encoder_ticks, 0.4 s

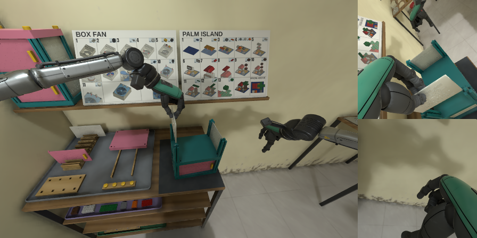R joints 88 94 -102 115 -128 49 -118, 439 -436 992, 3 6 -100, 92 -39 0, 44, tips 15 6 125, 15 87 125, 6 43 75, -10 40 66, -21 39 60. L joints 102 30 -93 88 119 -59 -34, 479 -30 1156, 2 -3 -100, -6 100 -4, 0, tips 15 -39 124, 24 -53 126, 6 -54 124, -11 -43 56, -22 -42 51. Torso joints 356. Base. Head -6 36. Camera 101 -9 1427, 79 -9 -61, -11 -99 0
3048,3116,882,3360,594,2609,701,44,15,6,125,15,87,125,6,43,75,-10,40,66,-21,39,60,3212,2391,991,3046,3400,1382,1657,0,15,-39,124,24,-53,126,6,-54,124,-11,-43,56,-22,-42,51,356,0,0,2048,1979,2458

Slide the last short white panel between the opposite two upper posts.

3048,3116,882,3360,594,2608,701,44,15,6,125,15,87,125,6,43,75,-10,41,66,-21,39,60,3202,2393,988,3051,3392,1391,1656,0,17,-52,120,22,-46,123,6,-48,122,-11,-43,56,-21,-41,51,356,0,0,2048,1979,2458
